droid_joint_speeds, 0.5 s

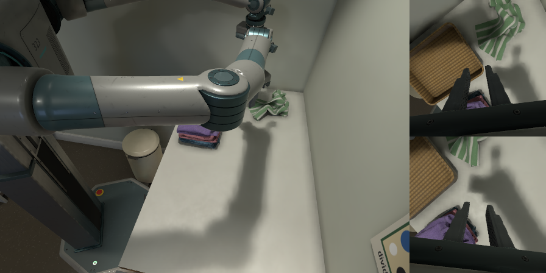R joints 86 13 -93 72 -93 76 -138, 715 8 192, 7 14 -99, 31 -95 -11, 33. L joints 91 19 -95 63 88 -87 -98, 772 159 245, 6 6 -100, 62 -78 -1, 31. Torso joints 782. Base. Camera 387 -646 772, 15 66 -74, 97 -24 -1

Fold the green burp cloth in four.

[0.02, -0.32, -0.02, -0.50, -0.12, -0.05, 0.25, 0.74, 0.04, 0.00, 0.06, -0.33, -0.09, 0.14, -0.94, 0.76, 0.000, 0.000, 0.000, 0.000]
